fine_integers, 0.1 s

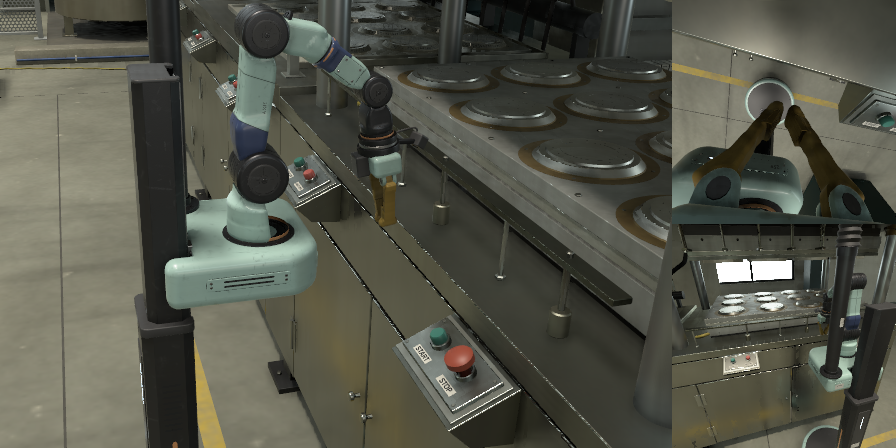R 279 -4 988, 15 -2 -99, 0 -100 2, 5. Camera -204 -1202 1537, 29 87 -40, 95 -30 3
27942,-386,98826,31126,-25,2319,471

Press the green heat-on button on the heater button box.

28138,5594,98921,31304,-87,2362,0
